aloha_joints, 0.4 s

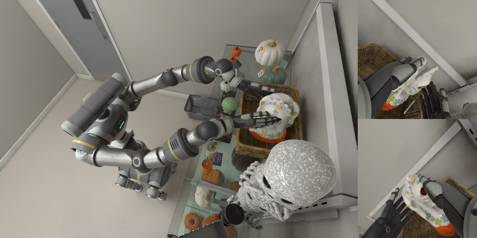R joints 104 0 -56 36 77 -34 84, 751 101 240, 25 97 -4, 97 -25 -5, 25, tips 46 87 62, 22 120 82, 3 130 84, -16 121 82, -33 103 71. L joints 115 17 -76 33 -85 49 -95, 773 109 250, 45 -87 -19, -84 -48 24, 41, tips 58 -73 73, 31 -123 78, 6 -132 82, -19 -125 77, -41 -104 70. Torso joints 420. Camera 668 -340 799, -26 48 -84, 94 32 -11
[2.000, 0.304, -1.326, 0.578, -1.476, 0.850, -1.653, 0.51, 0.058, -0.073, 0.073, 0.031, -0.123, 0.078, 0.006, -0.132, 0.082, -0.019, -0.125, 0.077, -0.041, -0.104, 0.070, 1.812, 0.007, -0.978, 0.630, 1.345, -0.596, 1.474, 0.31, 0.046, 0.087, 0.062, 0.022, 0.120, 0.082, 0.003, 0.130, 0.084, -0.016, 0.121, 0.082, -0.033, 0.103, 0.071, 0.420]

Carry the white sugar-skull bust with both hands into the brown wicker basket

[1.920, 0.342, -1.318, 0.707, -1.453, 0.814, -1.632, 0.32, 0.058, -0.074, 0.073, 0.028, -0.116, 0.087, 0.006, -0.125, 0.090, -0.011, -0.100, 0.099, -0.039, -0.103, 0.071, 1.718, 0.026, -0.974, 0.730, 1.409, -0.586, 1.443, 0.13, 0.046, 0.087, 0.062, 0.023, 0.120, 0.082, 0.008, 0.101, 0.105, -0.014, 0.104, 0.096, -0.034, 0.104, 0.071, 0.420]
